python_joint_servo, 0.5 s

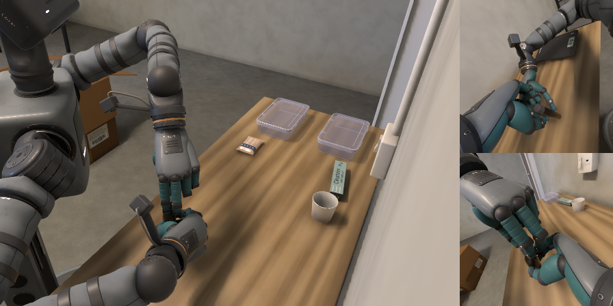R joints 121 118 -119 123 134 -64 0, 273 -224 802, -25 80 -55, 96 29 0, 15, tips 15 30 124, 24 60 125, 6 61 125, -10 43 56, -22 42 51. L joints 115 -5 -89 92 110 -52 8, 274 -220 859, 1 0 -100, 2 100 0, 33, tips 15 -23 125, 23 -71 125, 7 -71 125, -10 -40 66, -22 -39 59. Torso joints 500. Camera 214 -754 1346, 26 78 -58, 96 -28 4
right.servo_j([2.106, 2.068, -2.080, 2.150, 2.347, -1.122, 0.004])
right.gripper.move(0.015)
right.move_thumb(0.015, 0.030, 0.124)
right.move_index(0.024, 0.060, 0.125)
right.move_middle(0.006, 0.061, 0.125)
right.move_ring(-0.010, 0.043, 0.056)
right.move_little(-0.022, 0.042, 0.051)
left.servo_j([2.010, -0.087, -1.545, 1.610, 1.920, -0.902, 0.132])
left.gripper.move(0.033)
left.move_thumb(0.015, -0.023, 0.125)
left.move_index(0.023, -0.071, 0.125)
left.move_middle(0.007, -0.071, 0.125)
left.move_ring(-0.010, -0.040, 0.066)
left.move_little(-0.022, -0.039, 0.059)
torso.move(0.500)

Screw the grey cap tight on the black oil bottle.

right.servo_j([2.106, 2.066, -2.087, 2.148, 2.345, -1.118, -0.001])
right.gripper.move(0.000)
right.move_thumb(0.016, 0.048, 0.118)
right.move_index(0.022, 0.050, 0.122)
right.move_middle(0.006, 0.052, 0.122)
left.servo_j([2.308, -0.224, -1.616, 1.733, 1.604, -1.066, 1.382])
left.move_thumb(0.015, -0.023, 0.124)
left.move_middle(0.006, -0.071, 0.125)
left.move_ring(-0.010, -0.041, 0.065)
left.move_little(-0.021, -0.039, 0.059)
torso.move(0.501)
